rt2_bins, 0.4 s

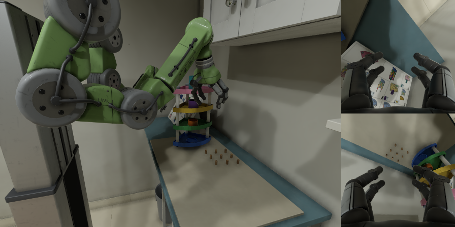R 469 -5 329, 34 23 -91, -55 84 1, 65, tips 18 -41 146, 18 40 146, -18 41 146, -18 -41 146. L 357 526 168, 16 14 -98, -66 75 0, 66, tips 18 41 147, 18 -41 147, -18 -41 147, -18 41 147. Base. Camera 147 -586 478, 25 92 -29, 96 -26 0

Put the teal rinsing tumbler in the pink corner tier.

0 127 122 125 128 127 130 123 128 128 128 128 128 128 128 128 128 128 128 128 128 128 128 128 128 128 121 128 128 128 128 128 128 128 128 128 128 128 128 128 128 128
